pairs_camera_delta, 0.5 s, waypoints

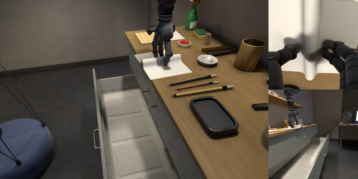R 135 -154 854, 2 79 62, -29 -58 76, 51, tips 0 -40 177, 15 35 178, -15 32 178. Camera 890, -2 -79 -61

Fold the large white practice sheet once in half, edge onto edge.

position x=+0 y=+3 z=+3 rotation rx=+0.4 ry=-0.1 rz=+0.1 grip=-39 thumb thumb_x=+0 thumb_y=+22 thumb_z=+0 index index_x=+0 index_y=-21 index_z=+0 middle middle_x=+0 middle_y=-15 middle_z=+0
